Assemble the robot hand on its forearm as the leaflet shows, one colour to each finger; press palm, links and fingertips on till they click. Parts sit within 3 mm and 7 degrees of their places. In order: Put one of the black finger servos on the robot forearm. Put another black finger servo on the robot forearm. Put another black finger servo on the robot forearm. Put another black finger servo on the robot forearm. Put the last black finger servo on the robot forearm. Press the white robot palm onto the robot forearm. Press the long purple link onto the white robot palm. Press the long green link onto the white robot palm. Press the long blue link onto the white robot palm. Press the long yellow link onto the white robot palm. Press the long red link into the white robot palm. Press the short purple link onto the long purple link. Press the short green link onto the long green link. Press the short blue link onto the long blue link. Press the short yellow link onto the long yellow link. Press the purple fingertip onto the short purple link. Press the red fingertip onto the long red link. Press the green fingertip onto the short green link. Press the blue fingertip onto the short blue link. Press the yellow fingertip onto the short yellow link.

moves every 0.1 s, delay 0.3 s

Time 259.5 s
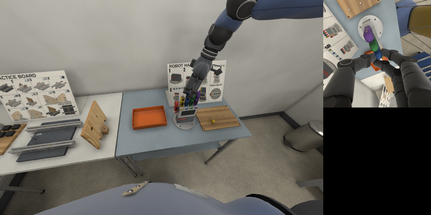C549 R535594357474596492470484406000t500486675i515518678m485499673e654498315

hold
R499499499
hold
hold
hold
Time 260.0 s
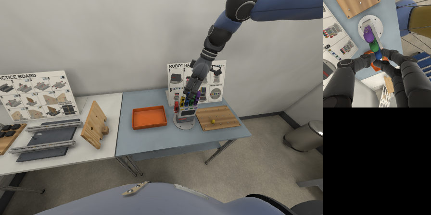C549 R535594357474596492470484406000t500486675i515518678m485499673e654498315

hold
hold
R500500499499500508500t500508497i500484494m500499500
R501500499498500515500t500505498i500489496m500501500
R504500499498501518500t500502499i500496499m500501500
R502500500498501517500t500500499i500501500
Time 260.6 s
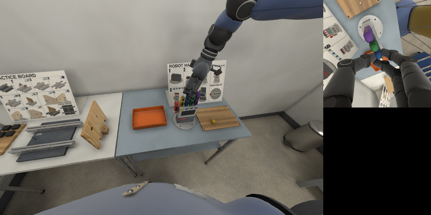C549 R534594356473596492470483406000t500486675i515517678m485499673e655498315

R500499500499500511500t500498500i500502500m500502500
Rt500497500i500503500m500503500
R498499499t500496500i500504499m500504500
Rt500492501i500506500m500517503
Rt500495501i500504500m500518504
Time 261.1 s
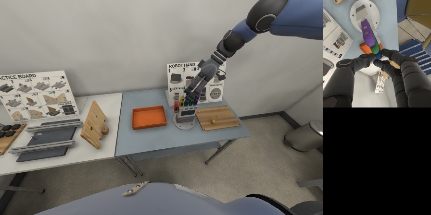C549 R535593357449585489475473407005t500483675i515520679m485501673e670514304

Rt500496501i500501500m500516503
R499498499i500499500m500509502
R499492499
R501485499500498500500e500492495
R505480498501493498500i500499500
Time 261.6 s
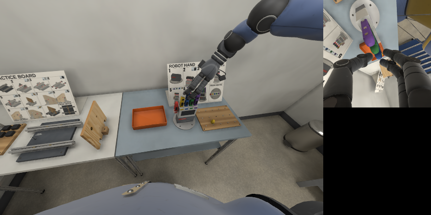C549 R535593357449585489475473407023t500477676i515525678m485519677e670515304

R509478497501488496500m500501500
R512481497502485494500
R514485497502483494500
R516488496502482494500
R517491496503483494500
